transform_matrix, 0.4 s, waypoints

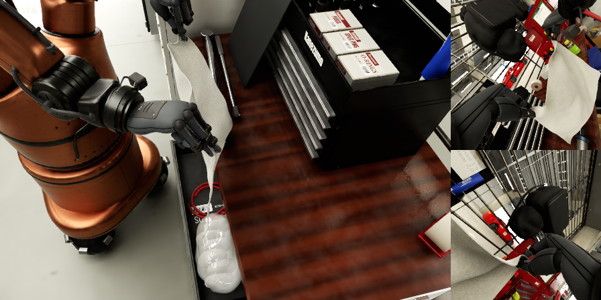R 685 -130 1036, 70 14 -70, 68 15 72, 0, tips 12 36 104, 15 44 106, 5 38 53, -8 36 47. L 482 70 1030, 36 2 -93, -93 -3 -36, 0, tips 11 -37 105, 14 -44 106, 5 -38 53, -8 -36 47. Camera 854 -364 1417, -32 51 -80, 84 54 1
right matrix: -0.205 0.681 0.703 0.685 0.979 0.147 0.143 -0.130 -0.006 0.717 -0.697 1.036; gripper: 0.000; thumb: 0.012 0.036 0.104; index: 0.015 0.044 0.106; middle: 0.005 0.038 0.053; ring: -0.008 0.036 0.047
left matrix: 0.037 -0.933 0.358 0.482 -0.999 -0.030 0.025 0.070 -0.012 -0.359 -0.933 1.030; gripper: 0.000; thumb: 0.011 -0.037 0.105; index: 0.014 -0.044 0.106; middle: 0.005 -0.038 0.053; ring: -0.008 -0.036 0.047

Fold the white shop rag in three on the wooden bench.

right matrix: -0.210 0.687 0.696 0.683 0.978 0.149 0.147 -0.129 -0.002 0.711 -0.703 1.045; thumb: 0.014 0.051 0.099; index: 0.017 0.027 0.099; ring: -0.008 0.035 0.048
left matrix: 0.037 -0.940 0.339 0.480 -0.999 -0.030 0.027 0.073 -0.015 -0.340 -0.940 1.041; thumb: 0.014 -0.053 0.100; index: 0.017 -0.027 0.099; middle: 0.006 -0.038 0.053
